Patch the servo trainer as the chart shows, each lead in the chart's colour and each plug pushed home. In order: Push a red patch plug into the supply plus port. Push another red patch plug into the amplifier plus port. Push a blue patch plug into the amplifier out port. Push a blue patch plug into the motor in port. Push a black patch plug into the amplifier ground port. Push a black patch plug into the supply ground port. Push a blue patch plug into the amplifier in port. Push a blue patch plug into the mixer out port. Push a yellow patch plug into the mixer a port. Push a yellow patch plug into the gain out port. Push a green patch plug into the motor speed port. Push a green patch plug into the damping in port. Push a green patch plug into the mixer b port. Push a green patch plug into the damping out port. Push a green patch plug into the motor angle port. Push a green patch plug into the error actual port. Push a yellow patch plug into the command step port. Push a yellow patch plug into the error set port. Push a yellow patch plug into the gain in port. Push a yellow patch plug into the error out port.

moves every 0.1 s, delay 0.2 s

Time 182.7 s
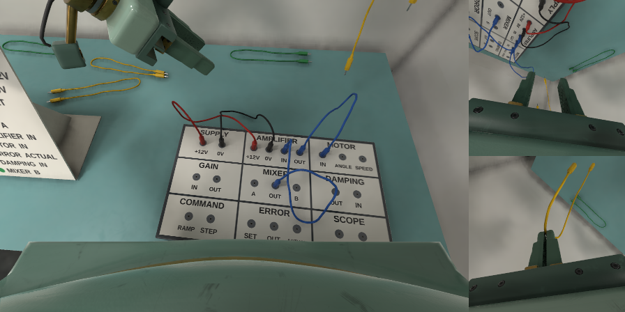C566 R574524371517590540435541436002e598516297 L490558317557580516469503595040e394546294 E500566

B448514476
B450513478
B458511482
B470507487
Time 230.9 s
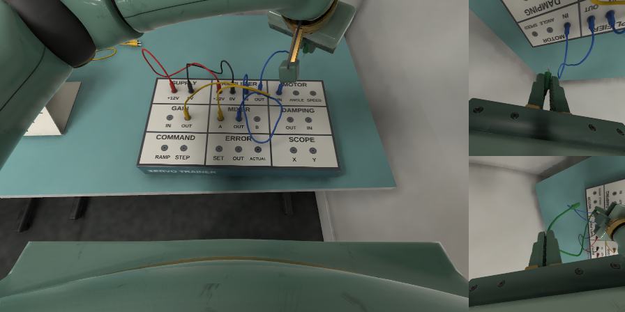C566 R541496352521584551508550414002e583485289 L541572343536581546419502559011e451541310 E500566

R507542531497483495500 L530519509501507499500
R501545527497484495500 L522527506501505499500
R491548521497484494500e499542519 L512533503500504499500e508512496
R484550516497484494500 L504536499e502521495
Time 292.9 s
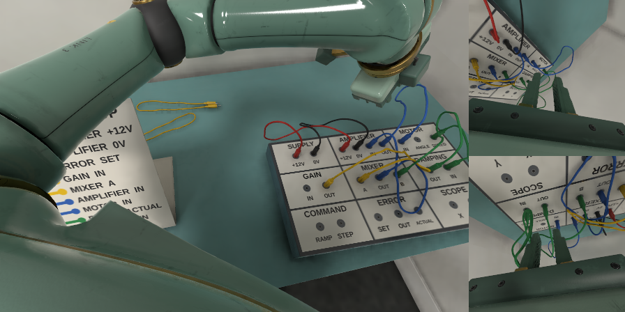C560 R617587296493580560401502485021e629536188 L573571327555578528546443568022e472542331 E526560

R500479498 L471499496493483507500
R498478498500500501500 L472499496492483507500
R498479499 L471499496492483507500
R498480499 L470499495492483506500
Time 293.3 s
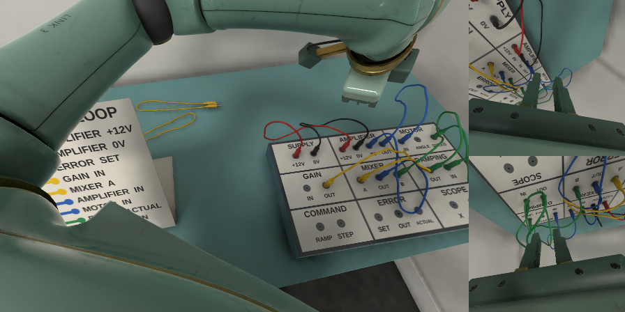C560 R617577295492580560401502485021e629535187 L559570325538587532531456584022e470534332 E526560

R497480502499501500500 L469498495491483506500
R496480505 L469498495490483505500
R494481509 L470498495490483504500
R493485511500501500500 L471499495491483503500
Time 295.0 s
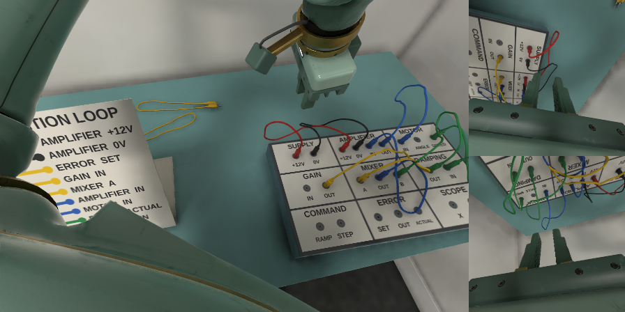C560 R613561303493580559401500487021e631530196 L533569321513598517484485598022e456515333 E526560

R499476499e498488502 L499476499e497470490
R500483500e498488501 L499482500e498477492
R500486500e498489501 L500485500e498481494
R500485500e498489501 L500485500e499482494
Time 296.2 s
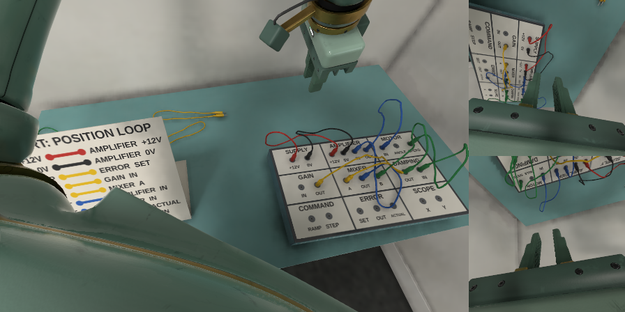C560 R617561312493580559401501487021e632539207 L538569331513598517484485598022e459510333 E526560

hold
L500498499500499500500
L499498499
R497500502500499501500 L489501505499501501500
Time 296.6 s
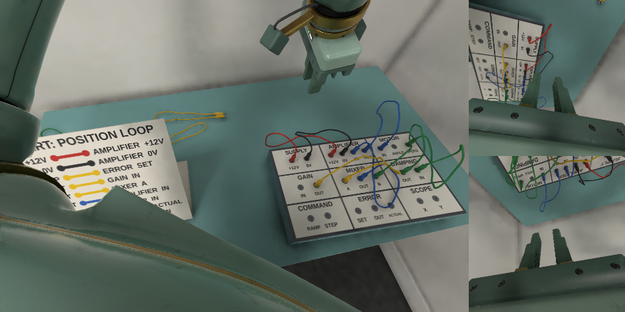C560 R618562312493581559401501487021e632540208 L538570331513598517484485598022e459510333 E526560

R493502504500497501500 L476504511499503501500
R487504507500495500500 L463506517499505502500
R484504509500494499500 L453506521498506503500
R484504509500493499500 L448508522498506504500
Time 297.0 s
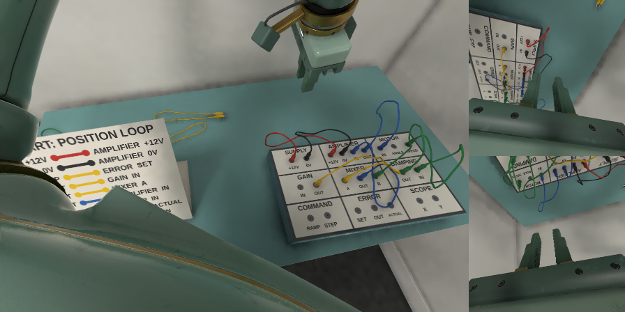C560 R616563313491580559401500485021e632541210 L532571334512598516487486598022e450512335 E526560

R484505509500493500500 L446510521498506504500
R484505510500493500500 L446511521498506504500
R485505511500493500500 L446510523498507504500
R485505511500492500500 L448510522498507504500
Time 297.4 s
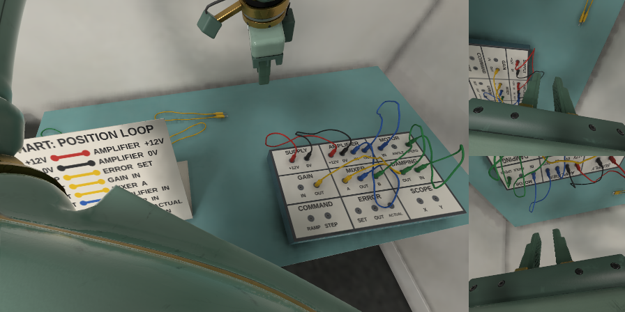C560 R609565317485581557403500475021e632542215 L511575343509599512496488599022e429518335 E526560

R484506510500492500500 L449511520499506504500
R484506509500493500500 L449511517499506504500
R484505509500493500500 L448510516499506505500
R484505508500493500500 L446511515499506504500
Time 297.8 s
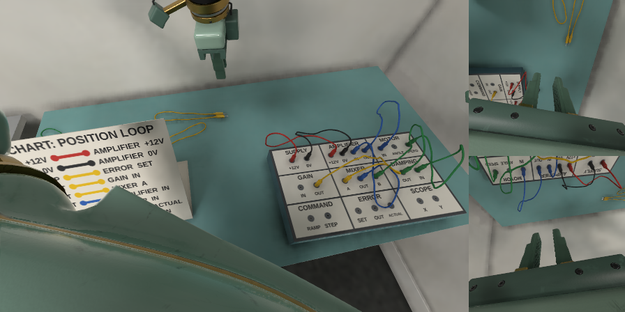C560 R602568322479581555407501464021e631544221 L489579352505599509506490599022e411525330 E526560

R485505508500493500500 L445513514499506504500
R485505508501493500500 L445514511499505504500
R485505509501493500500 L446515508499505504500
R485505509500493500500 L446517506499506504500
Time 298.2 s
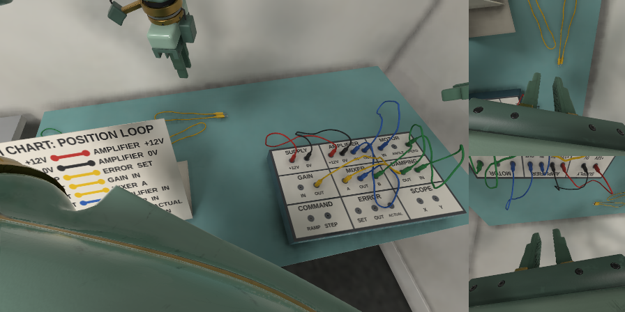C560 R595570326473581552411501454021e629546226 L464585359500600507517493598022e397530321 E526560

R484505509500493500500 L445518505499506504500
R483506509500493500500 L445518503500505504500
R484506509500493500500 L446517501500505504500
R484506509500493500500 L446518500500505504500
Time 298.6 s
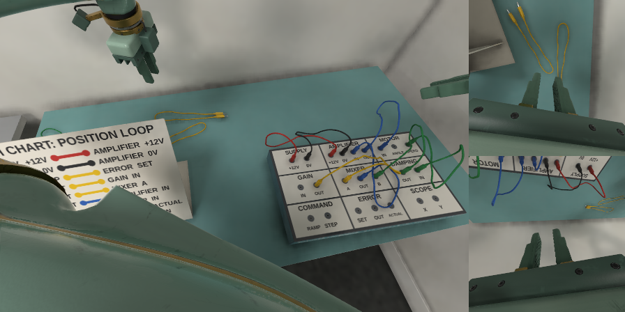C560 R588573329468581549417501445021e627548232 L441593361496600506525495597022e385535310 E526560

R485505509500493500500 L446519501500505504500
R484505509500493500500 L445519498500505504500
R485506509500493499500 L444518494500505504500
R484506508500493499500 L445519492500505504500
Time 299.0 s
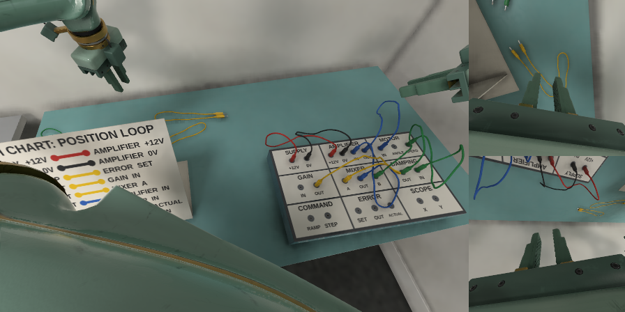C560 R583575333463581546422500437021e624550239 L421600362492599506532497595022e378537299 E526560

R484506508500493500500e495502507 L445520493500505503500e489504476
R484506509500493500500e492503513 L447521496500505503500e492505481
R485506509500493500500 L448521497500504503500
R485506509500493500500 L448521496500504504500
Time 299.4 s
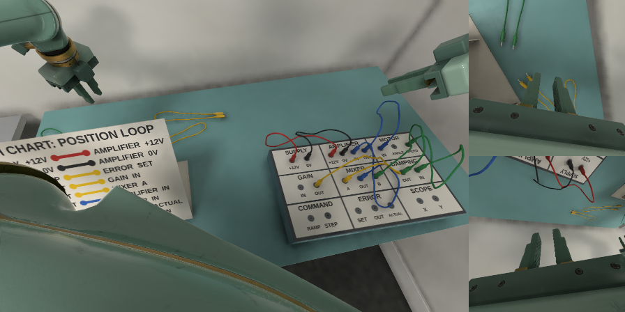C560 R576578336459581542429501430021e621551245 L398609359488599506539499592022e373538289 E526560

R485506509501493500500 L447521495500505504500
R485505509501493500500 L448522495501505504500
R486505509500493500500 L450523495501505503500
R486504509500494500500e492501509 L454524496501505503500e500505500
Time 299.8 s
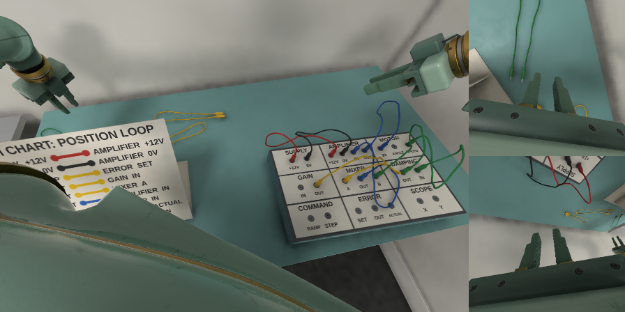C560 R570581340455581538437501422021e617553251 L376618358483598507545501589022e371538286 E526560

R487504508500494500500e489501513 L459524497501504503500
R489503506500495500500 L472522498501503503500
R492501504500497500500 L485519499
R496501501 L495512500500501501500
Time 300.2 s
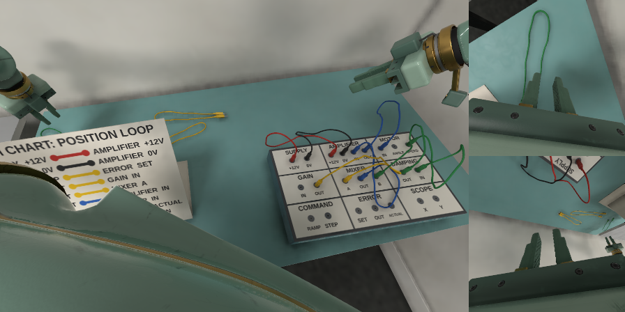C560 R564583344451581533445501417021e612554257 L357628356480598509550503586022e372540287 E526560

R499500500500499500500
hold
L500500500
L500500500
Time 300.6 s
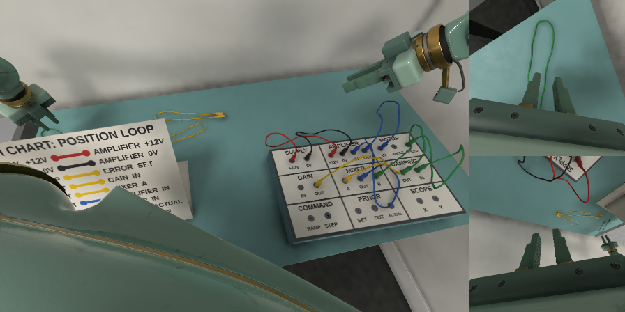C560 R562583344451581532447501415021e611554258 L355633356479597509552503586022e373540290 E526560

hold
hold
L501499500
hold
R501500499 L501500500
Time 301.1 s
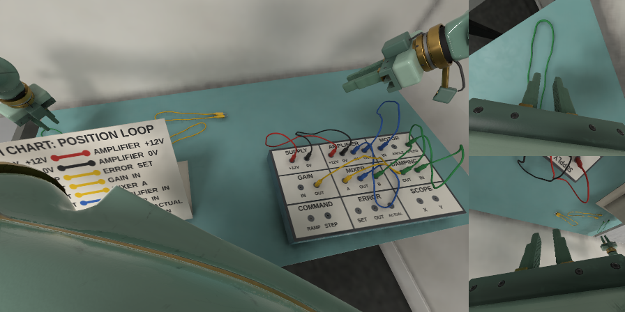C560 R562583344451581532447501415021e611554258 L355633356479597509552503586022e373540290 E526560

hold
hold
R500499500
L499503501
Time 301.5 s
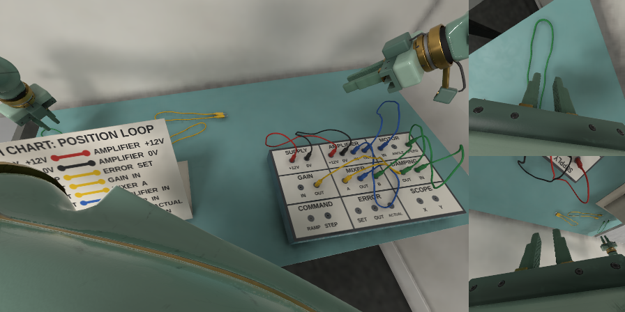C560 R563583344451581532447501416021e612554257 L355633356479597509552503586022e373540290 E526560

L497513503
L495523505
L493530506501500500500
L493531505
L495526502e514515519
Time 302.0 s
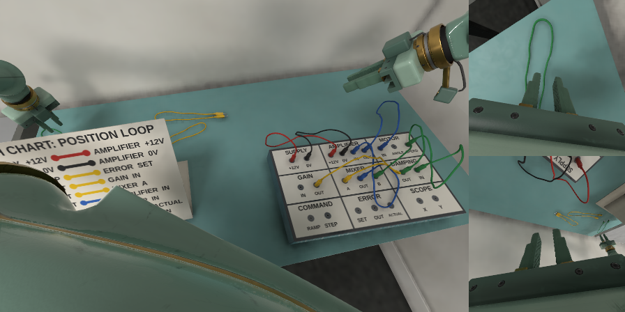C560 R563583344451581532447501416021e612554257 L354640358479597509552503586022e378541299 E526560

L497520500
L498515497
L500509500
L500504500
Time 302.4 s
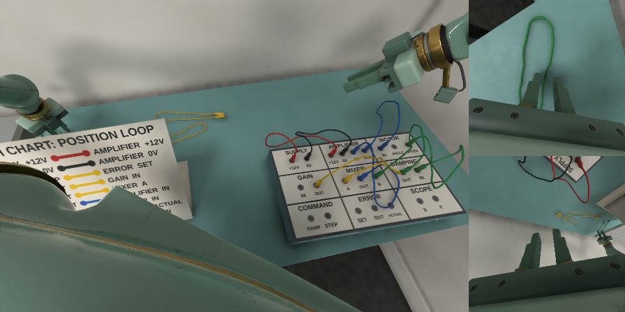C560 R563583344451581532447501416021e612554258 L352651359479597509552503586022e382547305 E526560

hold
hold
L500502500500499500478
hold
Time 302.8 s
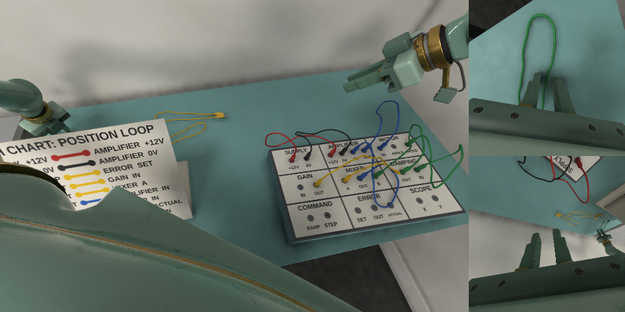C560 R563583344451581532447501416021e611554258 L352652359479597509551503586022e382547306 E526560

hold
hold
hold
hold
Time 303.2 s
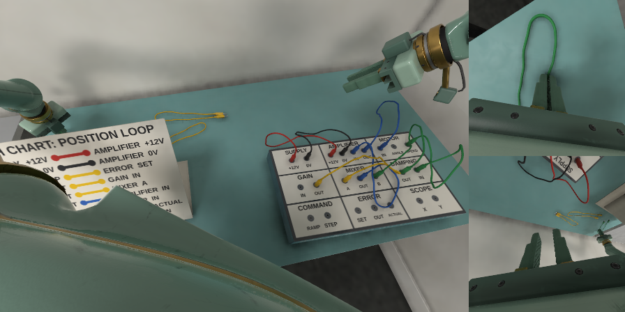C560 R563583344451581532447501415021e611554258 L352652359479597509551503586003e382547306 E526560

R499499501500500499519 L502489501501501500500
R499499502 L504474501501502500500
R500499501 L506458500501502499500
R501500500 L509448499501502499500
R500500501 L510443499501502500500
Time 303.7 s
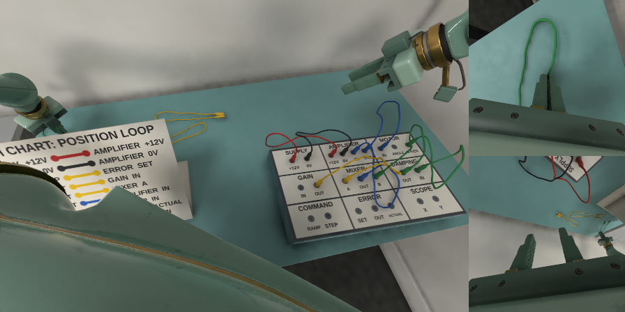C560 R563583345451581532447501415040e611554258 L354642359479597511553502585003e378541299 E526560

R499499502 L509443500501502500500
R499499503 L509444500501503500500
R500500502 L511446499501504499500
R501500502 L513447498501504499500e494494478
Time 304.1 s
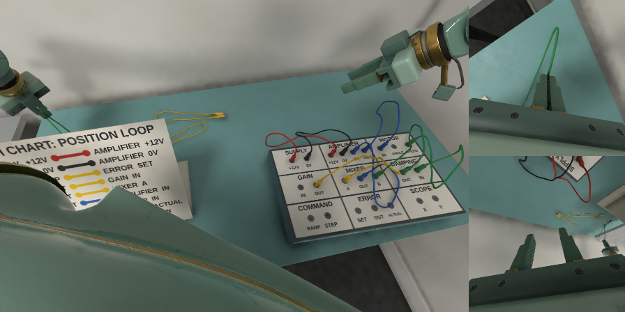C560 R562583346451581532447501415040e610553259 L358616359479597514556500583003e371535285 E526560

R501500502 L515446497502505499500e495495480
R500499503 L518447498502506500500e496497481
L520447498503506500500
R499499502 L522448497503507499500
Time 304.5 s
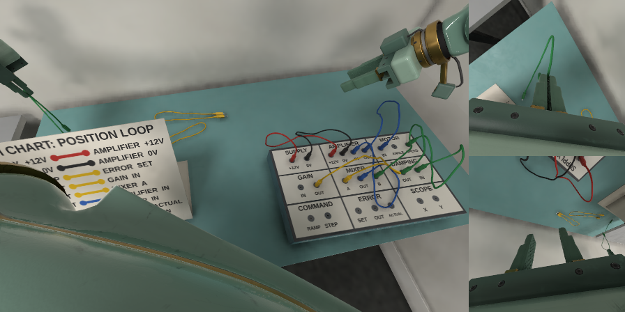C560 R563583347451581532447501415040e610553260 L365594358481596519562497578003e369532276 E526560

R500500502 L523450495503508498500
R500500502 L527451494503509498500
R500500502 L530452494504510499500
R500499502 L536455495504511498500e500498498
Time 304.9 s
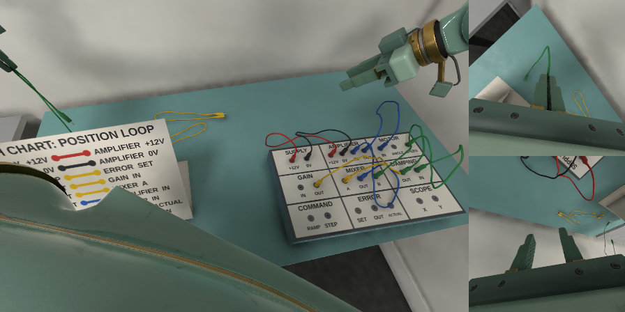C560 R563583348451581532447501415040e609553261 L373575357485595526569492571003e368530271 E526560

R500499502 L540458495504511498500
R500499503 L543461496505512497500
R500499502 L544465496505514497500
R499499502 L547467496506515496500
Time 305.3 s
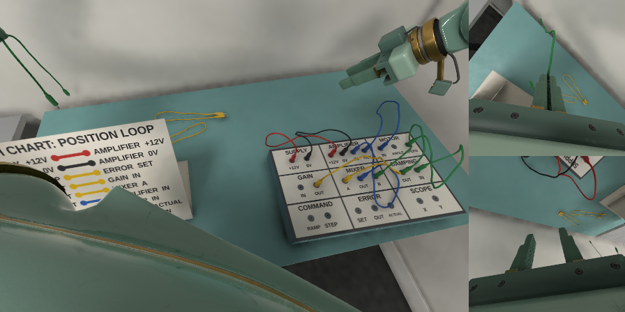C560 R563583349451581532447501415040e608553261 L392556354493593535581485557003e368528271 E526560

R499499502 L548469496506515496500e502502514
R500499502 L549470495506515496500
R500500502 L550470495506516496500
R499500502 L550470494505516495500
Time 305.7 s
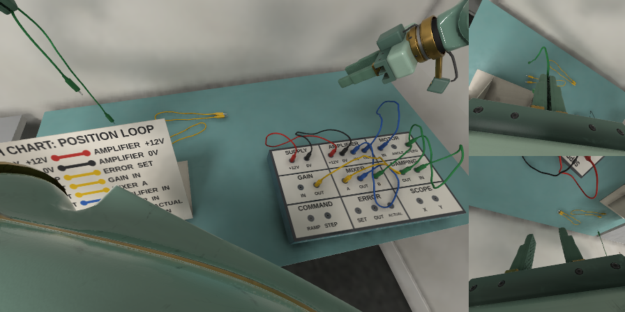C560 R562583350451581532447501415040e607553262 L411543353506590544590477537003e369528276 E526560

R499499502 L549470493505516495500
R499499502 L551470493505517495500
R499499502 L553470493505517494500
R500500502 L554472494505517494500
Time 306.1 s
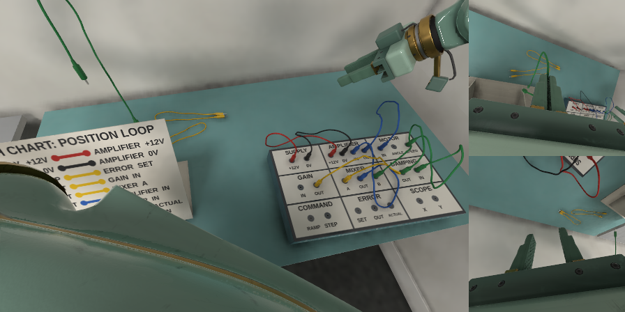C560 R562583351451581532447501415040e606552263 L429532350520586547594470516003e373528288 E526560

R500500502 L553473494505517494500
R500500502 L550475493504516494500
L544478492503514494500e527498536
R500499501 L534483494503511496500
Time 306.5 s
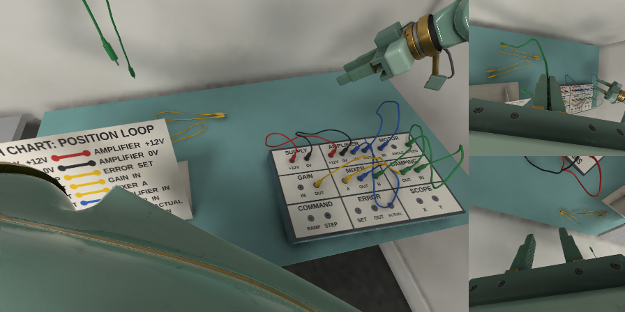C560 R562583352451581532447501415040e605552264 L451521347538581546592462491003e384531308 E526560

L524488496502508497500
L513495498501505498500
hold
L500499499
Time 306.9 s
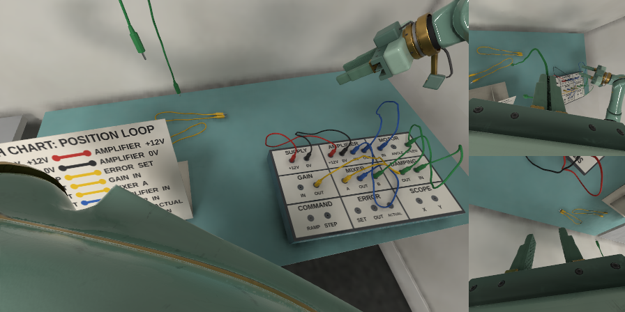C560 R562583353451581532447501415040e605552264 L462516346547578543588458479003e390531316 E526560

hold
hold
B502495497
B507486493
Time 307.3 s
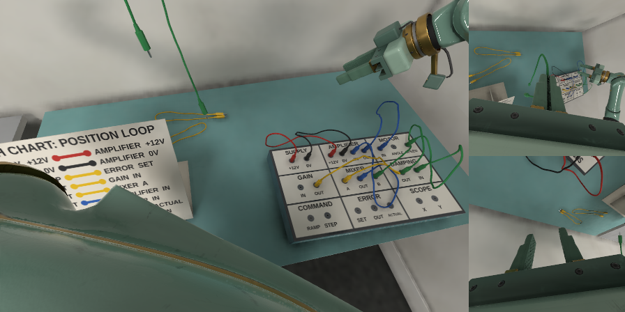C560 R562583353451581532447501415040e605552265 L462516346547577543588458479003e391531316 E526560

B512475489
R504501499500500500500 B516464485
B519456481
B521451479
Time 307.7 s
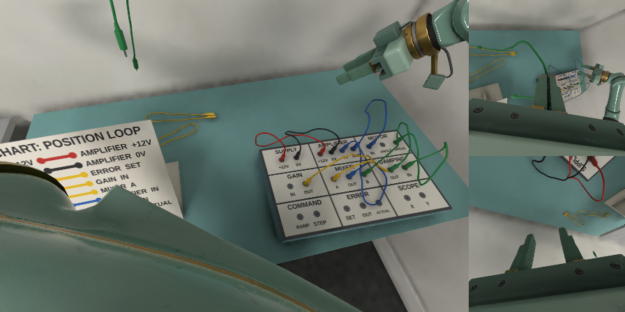C560 R562583353452582532446501416040e606552264 L462516346547577543588458479003e391531316 E526560

B522448478
B523448478
B522450479
B519456481
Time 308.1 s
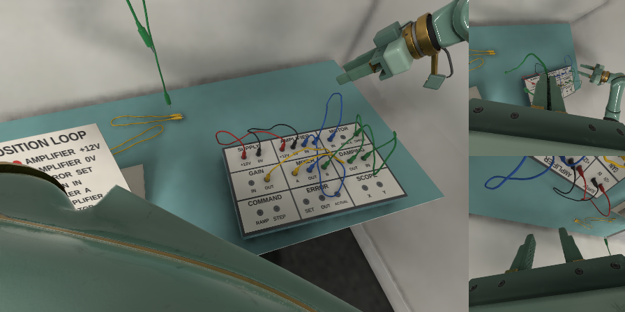C560 R562583353452581532447501415040e602552265 L462516346547577543588458479003e387531315 E526560

B516464484
B512474488
B506485494
hold
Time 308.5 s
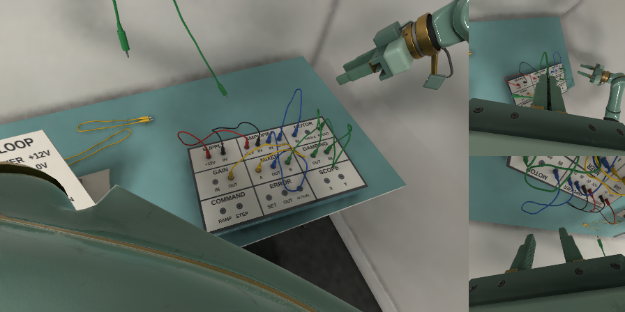C560 R562584353451581532447501415040e603552265 L462516346546578543589459479003e389531316 E526560

L496500498500500499500
R498499500
L501500500
hold
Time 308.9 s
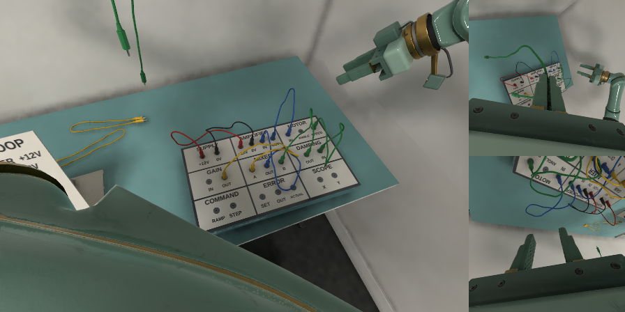C560 R562583353452582532447501415040e606552265 L462516346547577543588458479003e391531316 E526560

hold
hold
hold
hold
